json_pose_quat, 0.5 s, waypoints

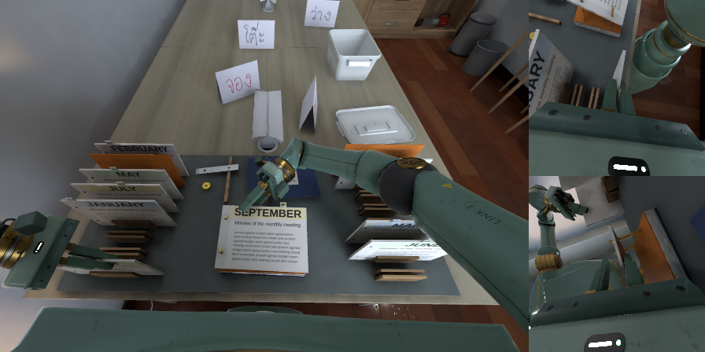R 375 55 848, -75 64 -16, 7 -16 -98, 26. L 232 313 896, 1 -64 -77, -100 -1 -1, 5. Base. Head 2 56. Camera 145 3 1342, 56 2 -83, 3 -100 0
{"right": {"position": [0.375, 0.055, 0.848], "rotation": [0.579, -0.703, -0.293, 0.291], "gripper": 0.026}, "left": {"position": [0.232, 0.313, 0.896], "rotation": [0.237, 0.668, -0.661, 0.245], "gripper": 0.005}, "base": [0.000, 0.000, 0.000], "head": [0.032, 0.980]}

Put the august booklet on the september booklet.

{"right": {"position": [0.382, 0.054, 0.840], "rotation": [0.556, -0.722, -0.331, 0.243]}, "left": {"position": [0.232, 0.312, 0.924], "rotation": [0.238, 0.668, -0.662, 0.242], "gripper": 0.000}}
